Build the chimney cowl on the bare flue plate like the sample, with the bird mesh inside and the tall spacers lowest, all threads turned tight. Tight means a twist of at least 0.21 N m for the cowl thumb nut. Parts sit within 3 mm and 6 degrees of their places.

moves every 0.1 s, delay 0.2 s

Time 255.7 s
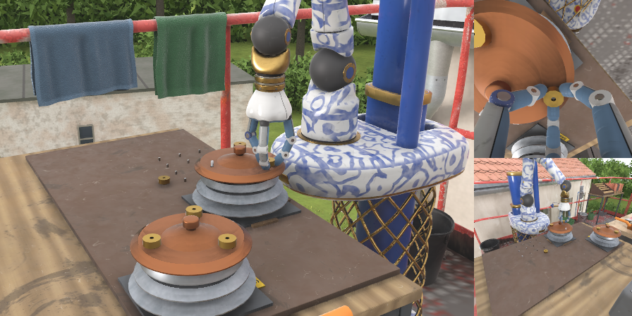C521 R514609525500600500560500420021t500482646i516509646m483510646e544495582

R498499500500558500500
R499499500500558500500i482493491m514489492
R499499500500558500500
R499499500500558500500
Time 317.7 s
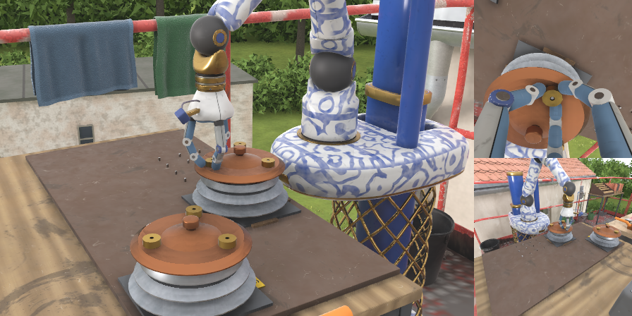C521 R485609525500600500457500591024t500480647i519506647m485514647e539500567

R500489500t500496500i504504500m496501500
R500481500t500488500i510509500m490504501
R500469501t500483500i514512500m485506501
R500459501t500499500i501503500m497499500
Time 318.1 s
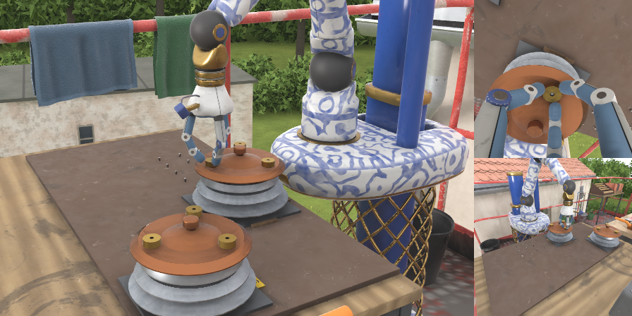C521 R485605525500600500458500591029t500477646i521508646m483513646e540500568

R500453500t500499500i501502500m496500500
R500453500t500496500i503503500m494502500
R500459501t500487500i510507500m488506500
R500467501t500490500
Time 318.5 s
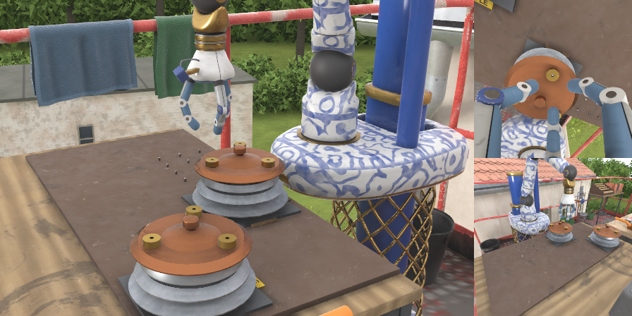C521 R485587525500600499458500591046t500469647i527515647m474516647e543497575

R500478500
R500487500
R500494500
hold
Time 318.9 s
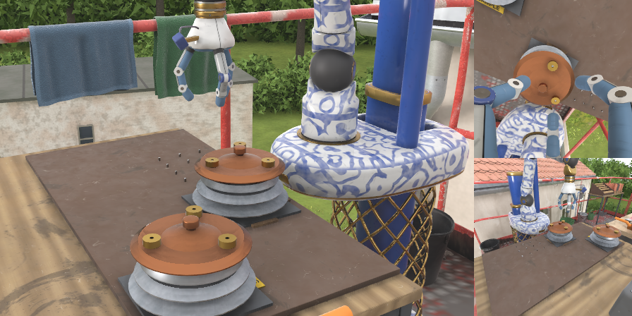C521 R485574525500600500458500591069t500457647i537521647m463521647e545495579

hold
hold
hold
hold
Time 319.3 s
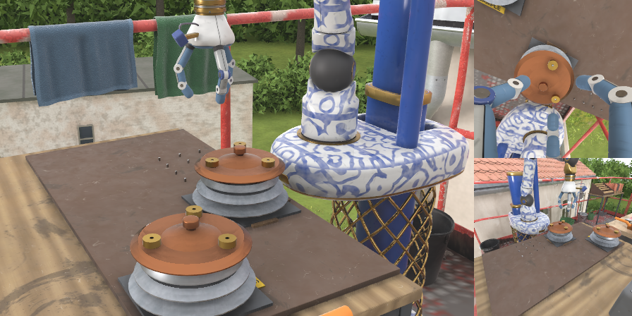C521 R485573525500600500458500591070t500457647i537522647m463521647e545495580

hold
hold
hold
hold
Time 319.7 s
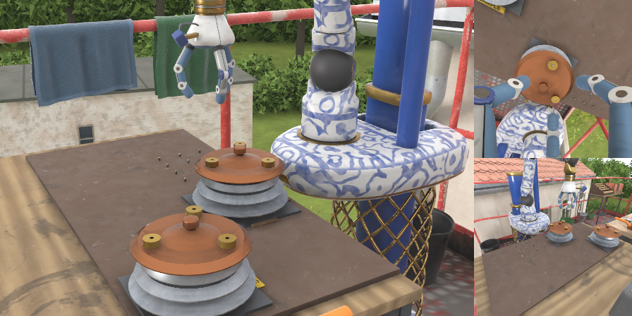C521 R485573525500600500458500591070t500457647i537522647m463521647e545495579

done
